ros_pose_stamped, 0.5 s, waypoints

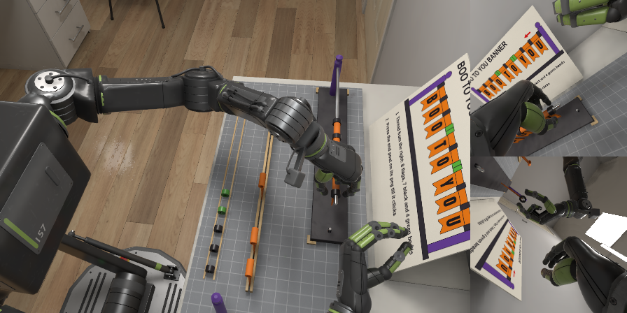R 734 7 238, 83 55 12, -56 79 27, 6, tips 15 36 124, 21 58 125, 4 58 125, -13 58 122, -28 60 109. L 644 151 134, 0 0 -100, -100 -1 0, 15, tips 15 -26 124, 15 -68 126, 6 -43 72, -10 -40 65, -21 -39 58. Base. Camera 561 -283 844, -16 57 -81, 98 17 -7
right_pose: {position: {x: 0.7343, y: 0.0071, z: 0.2381}, orientation: {x: -0.103, y: 0.657, z: 0.310, w: 0.679}}
right_gripper: {position: 0.0062}
right_thumb: {thumb_x: 0.0152, thumb_y: 0.0364, thumb_z: 0.1245}
right_index: {index_x: 0.0210, index_y: 0.0575, index_z: 0.1252}
right_middle: {middle_x: 0.0040, middle_y: 0.0577, middle_z: 0.1248}
right_ring: {ring_x: -0.0125, ring_y: 0.0583, ring_z: 0.1220}
right_little: {little_x: -0.0275, little_y: 0.0603, little_z: 0.1093}
left_pose: {position: {x: 0.6440, y: 0.1512, z: 0.1343}, orientation: {x: -0.709, y: 0.705, z: 0.000, w: 0.000}}
left_gripper: {position: 0.0152}
left_thumb: {thumb_x: 0.0150, thumb_y: -0.0256, thumb_z: 0.1244}
left_index: {index_x: 0.0148, index_y: -0.0685, index_z: 0.1259}
left_middle: {middle_x: 0.0061, middle_y: -0.0433, middle_z: 0.0715}
left_ring: {ring_x: -0.0100, ring_y: -0.0402, ring_z: 0.0653}
left_little: {little_x: -0.0212, little_y: -0.0393, little_z: 0.0583}
base: {forward: 0.0000, left: 0.0000, turn_left: 0.000}

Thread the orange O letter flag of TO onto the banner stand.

right_pose: {position: {x: 0.7342, y: 0.0072, z: 0.2382}, orientation: {x: -0.104, y: 0.657, z: 0.310, w: 0.679}}
right_gripper: {position: 0.0065}
right_index: {index_x: 0.0210, index_y: 0.0570, index_z: 0.1257}
right_middle: {middle_x: 0.0041, middle_y: 0.0578, middle_z: 0.1248}
right_ring: {ring_x: -0.0125, ring_y: 0.0582, ring_z: 0.1220}
left_pose: {position: {x: 0.6404, y: 0.1583, z: 0.1692}, orientation: {x: -0.709, y: 0.705, z: -0.001, w: 0.000}}
left_thumb: {thumb_x: 0.0148, thumb_y: -0.0255, thumb_z: 0.1244}
left_index: {index_x: 0.0146, index_y: -0.0679, index_z: 0.1259}
left_middle: {middle_x: 0.0064, middle_y: -0.0431, middle_z: 0.0743}
left_ring: {ring_x: -0.0100, ring_y: -0.0403, ring_z: 0.0658}
left_little: {little_x: -0.0212, little_y: -0.0390, little_z: 0.0588}
